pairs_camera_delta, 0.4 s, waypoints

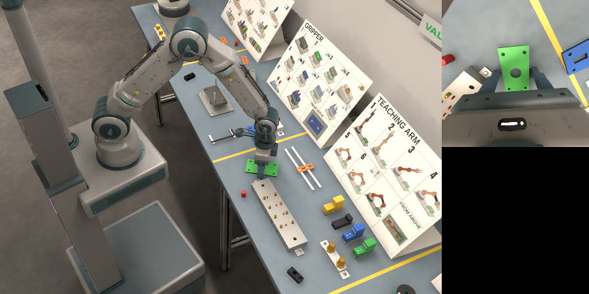R 143 67 1489, 1 67 74, 20 -73 66, 72. Base. Camera 1160, 0 -67 -74

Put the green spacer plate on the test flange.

position x=+0 y=-2 z=-3 grip=-25 | base forward=+0 left=+0 turn_left=+0.0
